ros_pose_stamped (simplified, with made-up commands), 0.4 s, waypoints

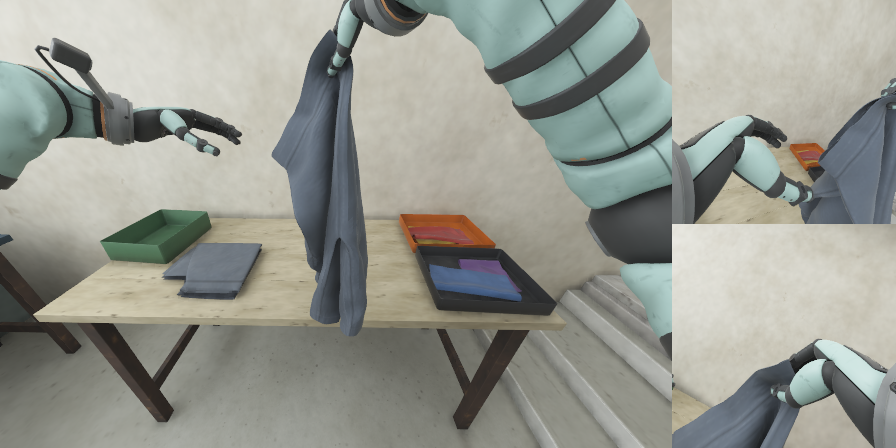R 566 6 1400, 58 45 -68, 78 -6 62, 3, tips 12 32 103, 17 46 104, 4 48 104. L 572 184 1297, 2 -89 -46, -99 6 -14, 66, tips 12 0 104, 18 -78 105, 3 -79 106. Base. Head 0 18. Camera 183 1 1353, 88 0 -47, 0 -100 0
right_pose: {position: {x: 0.5657, y: 0.0059, z: 1.4000}, orientation: {x: 0.613, y: 0.682, z: 0.393, w: 0.069}}
right_gripper: {position: 0.0025}
right_thumb: {thumb_x: 0.0115, thumb_y: 0.0320, thumb_z: 0.1035}
right_index: {index_x: 0.0168, index_y: 0.0460, index_z: 0.1044}
right_middle: {middle_x: 0.0040, middle_y: 0.0483, middle_z: 0.1044}
left_pose: {position: {x: 0.5715, y: 0.1843, z: 1.2969}, orientation: {x: 0.559, y: -0.645, z: 0.399, w: 0.334}}
left_gripper: {position: 0.0656}
left_thumb: {thumb_x: 0.0123, thumb_y: -0.0002, thumb_z: 0.1044}
left_index: {index_x: 0.0179, index_y: -0.0782, index_z: 0.1053}
left_middle: {middle_x: 0.0031, middle_y: -0.0786, middle_z: 0.1056}
base: {forward: 0.0000, left: 0.0000, turn_left: 0.000}
head: {pan: 0.000, tilt: 0.315}

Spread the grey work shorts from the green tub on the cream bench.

right_pose: {position: {x: 0.5652, y: 0.0058, z: 1.4006}, orientation: {x: 0.612, y: 0.682, z: 0.393, w: 0.069}}
right_gripper: {position: 0.0000}
right_thumb: {thumb_x: 0.0139, thumb_y: 0.0453, thumb_z: 0.0984}
right_index: {index_x: 0.0170, index_y: 0.0378, index_z: 0.1015}
right_middle: {middle_x: 0.0041, middle_y: 0.0446, middle_z: 0.1025}
left_pose: {position: {x: 0.5713, y: 0.1844, z: 1.2969}, orientation: {x: 0.559, y: -0.645, z: 0.399, w: 0.334}}
left_gripper: {position: 0.0653}
left_thumb: {thumb_x: 0.0123, thumb_y: -0.0003, thumb_z: 0.1045}
left_index: {index_x: 0.0179, index_y: -0.0784, index_z: 0.1053}
left_middle: {middle_x: 0.0032, middle_y: -0.0788, middle_z: 0.1056}
base: {forward: -0.0001, left: -0.0002, turn_left: 0.000}
head: {pan: 0.000, tilt: 0.316}
